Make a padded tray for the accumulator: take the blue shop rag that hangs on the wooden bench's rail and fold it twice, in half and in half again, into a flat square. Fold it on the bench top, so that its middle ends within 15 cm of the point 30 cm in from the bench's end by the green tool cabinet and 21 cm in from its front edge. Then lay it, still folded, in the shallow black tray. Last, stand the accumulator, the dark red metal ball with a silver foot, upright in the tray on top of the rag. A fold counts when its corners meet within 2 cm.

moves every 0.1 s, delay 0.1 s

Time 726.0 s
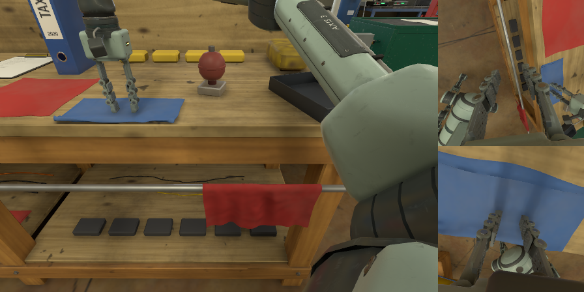C535 R444556372500600500600500500036e525500347 L382514310500594535500465594044e398475207

R499501503
R499501504
R499500504
R499501504
R499501503
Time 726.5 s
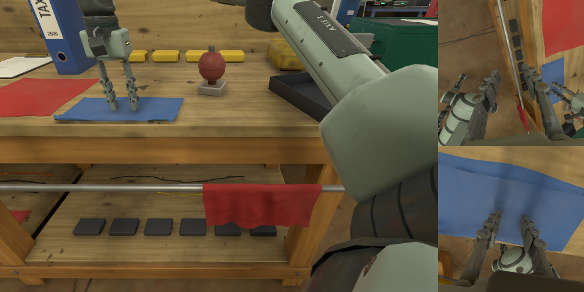C535 R443556374500600500600500500036e524500346 L382514310500594535500465594044e398475207

R499500502
hold
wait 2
R500499500
R499496501
R499493505500499500500
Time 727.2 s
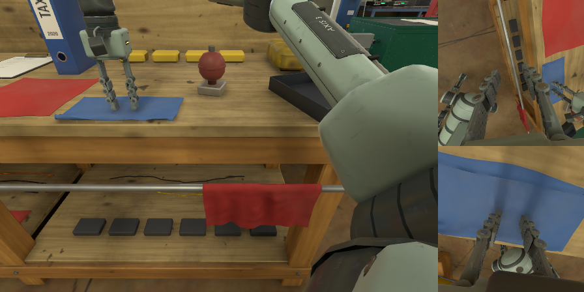C535 R443556375501600500600499500036e523500346 L382514310500594535500465594044e398475207

R498492510500497501508
R496493520500494501500
R495495529500491501500
R494498532500490501500
R495502530501491501500
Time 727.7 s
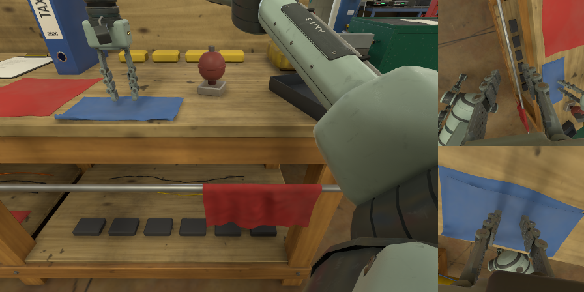C535 R441552383499600499600501509042e517501345 L382514310500594535500465594044e398475207

R496506522501494500500
R497507513501496500500
R498508506
R500508502
R500506500
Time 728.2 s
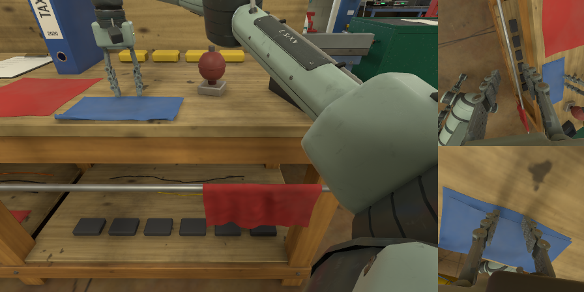C535 R439555393499600499598501519044e508505343 L382514310500594535500465594044e398475207

R500503500
hold
R500502500
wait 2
R499502501500502500503
R498502501500505500507
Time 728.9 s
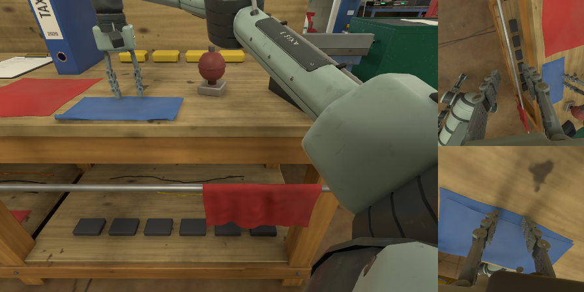C535 R439556393499600500598501520044e509506344 L382514310500594535500465594044e398475207

R497502501500506500500
R497502501500505500511
R497502501500505500500
R498502502500505500500
hold
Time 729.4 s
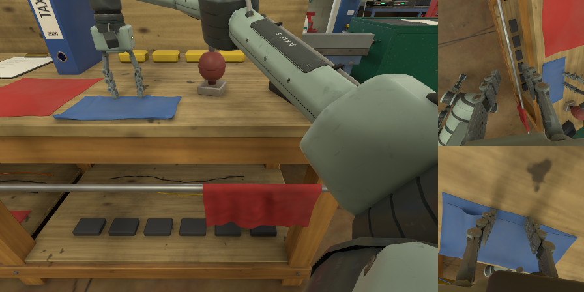C535 R438556394499600500599501512055e506506343 L382514310500594535500465594044e398475207

hold
R500501500500501501500
hold
hold
R499500501
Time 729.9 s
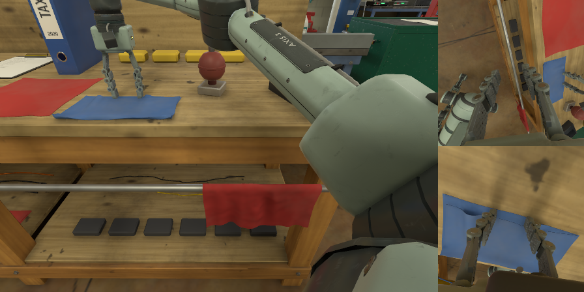C535 R438556394498600500600502507055e506506343 L382514310500594535500465594044e398475207

R499497500
R500493497
R502488493500501500490e505489500
R504486484500502499481
R506486476500503499500
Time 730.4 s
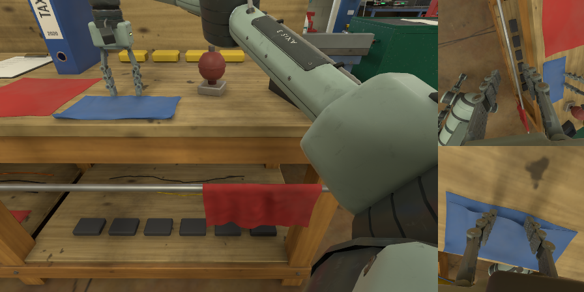C535 R438554393498600500600502507055e507504343 L382514310500594535500465594044e398475207

R506488472500503499500
R506490472499503499500
R505494478499503499500
R503496487
R501498494499501500500
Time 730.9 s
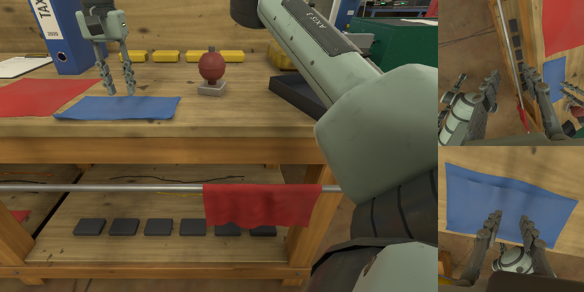C535 R441548379500600501600500501036e518499345 L382514310500594535500465594044e398475207

hold
hold
hold
R500502500
R500504500
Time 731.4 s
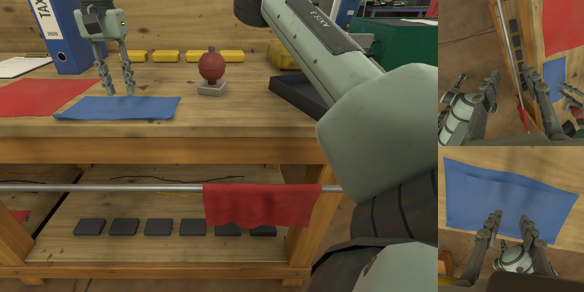C535 R442547378500600500600500500036e519498345 L382514310500594535500465594044e398475207

R499507500
R499510500e500500500
R499513500
R498513500
R499513500
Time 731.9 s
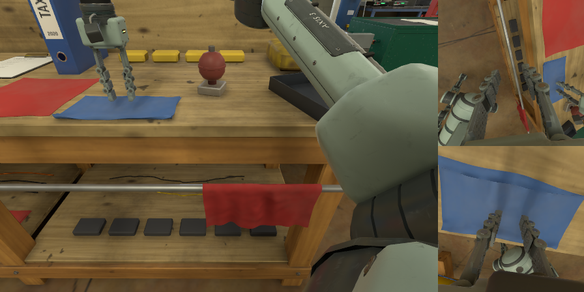C535 R441551378500600500600500500036e519499345 L382514310500594535500465594044e398475207

R499512500500499500500
R499508500
R499504500
hold
R500504500500500500490
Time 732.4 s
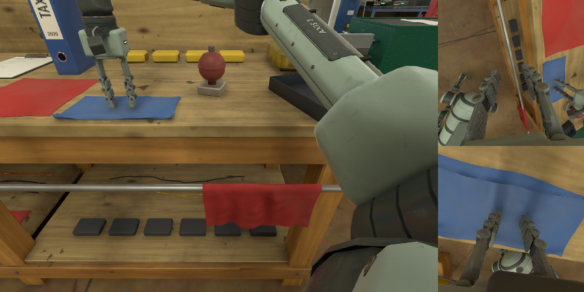C535 R441556378500600500600500501036e519501346 L382514310500594535500465594044e398475207

R500504500500500500490
R500504500500500500490
R499504500500500500490
R500504501500500500490
R500504500499500500490
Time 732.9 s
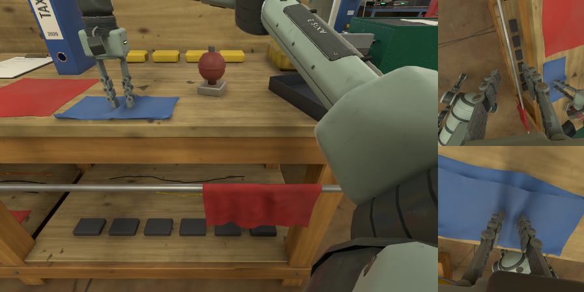C535 R441556378500600501600500501026e520501346 L382514310500594535500465594044e398475207

R500504500499500500490
R500503500500500500491
R500503500500500499492
R500503500500500499495
R500502500500500500500
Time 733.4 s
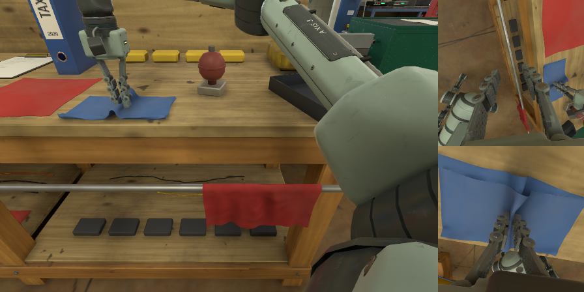C535 R441556378500600500600500501008e519501346 L382514310500594535500465594044e398475207

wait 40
R500501500
R500500500
R500498500
R500495500
R500491500500500500490
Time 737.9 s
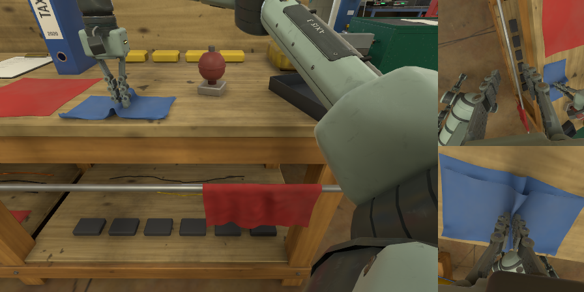C535 R441556378500600500600500501005e519501346 L382514310500594535500465594044e398475207

R500488500
R500491500
hold
hold
hold
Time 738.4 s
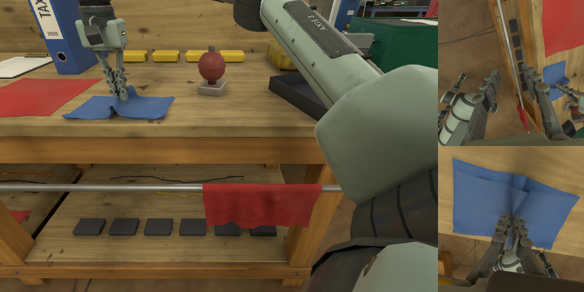C535 R441552378500600500600500501002e519500345 L382514310500594535500465594044e398475207

hold
hold
R500493500
R500484500
R499479500
R500479500
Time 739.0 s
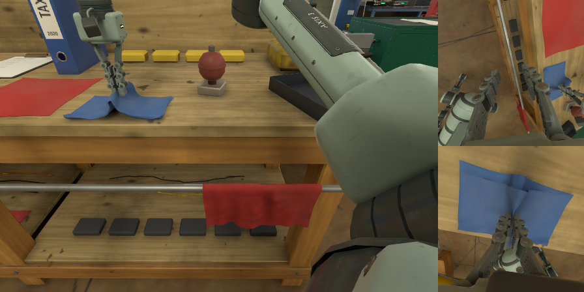C535 R441548378500600500600500501002e518499345 L382514310500594535500465594044e398475207

R500482500e496490495
R500487500
R500494500
R500499500
hold
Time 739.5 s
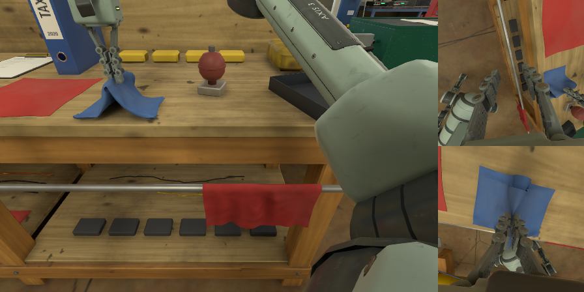C535 R441540378500600500600500501002e517495343 L382514310500594535500465594044e398475207

hold
R501495500
R502489500
R506479499500500501500
R510470499500500503500
R517466498500500504500
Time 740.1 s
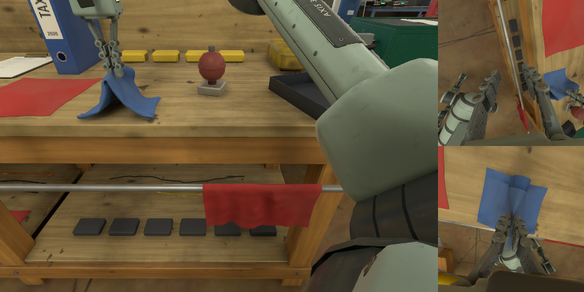C535 R441537378500600500600500501002e517493342 L382514310500594535500465594044e398475207

R523468498500500503500e525487498
R530477497500499503500e534490501
R535486496499498504500
R539494497499498504500
R542499497499499504500
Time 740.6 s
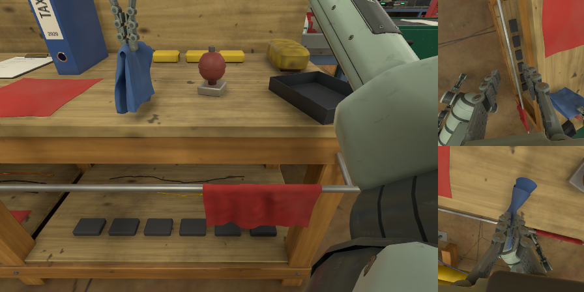C535 R456521376492600501600508502002e534489343 L382514310500594535500465594044e398475207

R542501496499499504500
R542501496499498503500
R540504497499498504500e543514497
R537507498499499505500
R534512499499499506500
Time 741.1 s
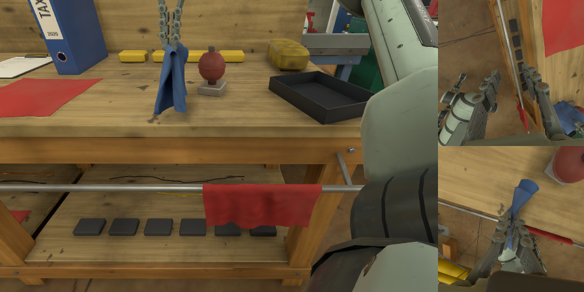C535 R476521375485599500599515505002e560496344 L382514310500594535500465594044e398475207

R530516500499499507500
R528519501499500508500
R528520501499500509500
R528520502499500511500
R528521502499500511500
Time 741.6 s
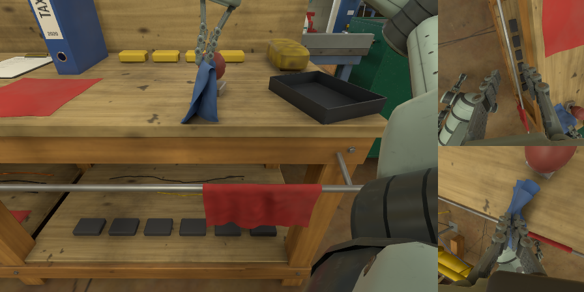C535 R495530374469595499595531505002e582510340 L382514310500594535500465594044e398475207

R528521501499500512500
R528519501499500512500
R530517501499500512500
R531517502499500511500
R531516502499499510500
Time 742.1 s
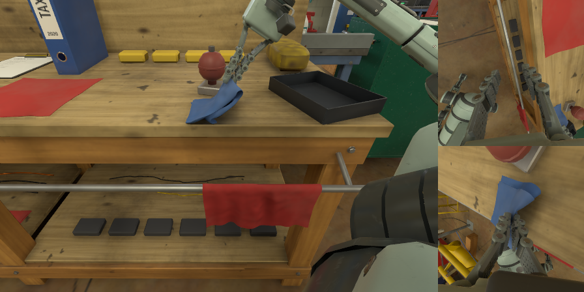C535 R511541375448585498585552505002e601529328 L382514310500594535500465594044e398475207

R531515502499499509500e516528478
R531515502499500507500
R529516501499500507500
R526515501500500506500
R522513501500500505500
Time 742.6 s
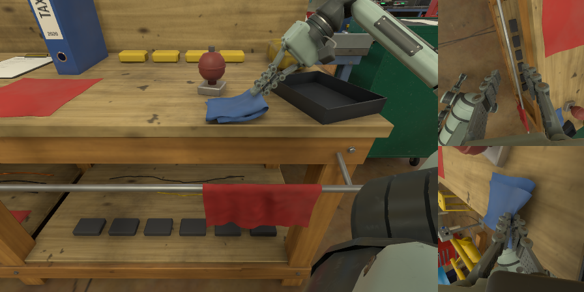C535 R528550376434575496575566504002e610544316 L382514310500594535500465594044e398475207

R515509501499500503500
R509506501500500502500
hold
hold
hold
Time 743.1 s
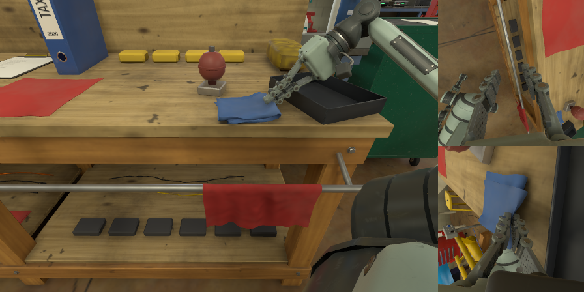C535 R536554377430571496571571504002e612549311 L382514310500594535500465594044e398475207

R500500500
R500499500
R498497500500501499500
R494493499500501497500
R489485499500501494500
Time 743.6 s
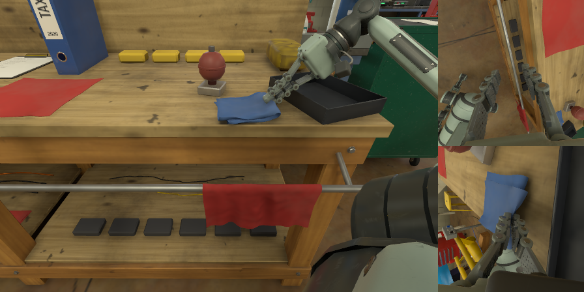C535 R535553377431572497572569504002e612548311 L382514310500594535500465594044e398475207

R484479498500501491500
R480474498500502489500
R478470498500503488500
R476468497500502487500
R474469497500501487500
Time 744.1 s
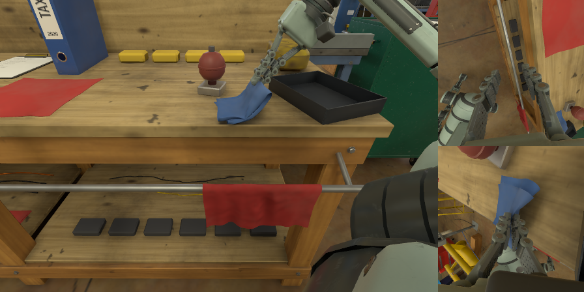C535 R525540376446584499584554501002e607537321 L382514310500594535500465594044e398475207

R473469497500501487500
R472469497500501487500
R468472497501500487500e464460523
R464478497501500489500e464461518
R459484498500500491500
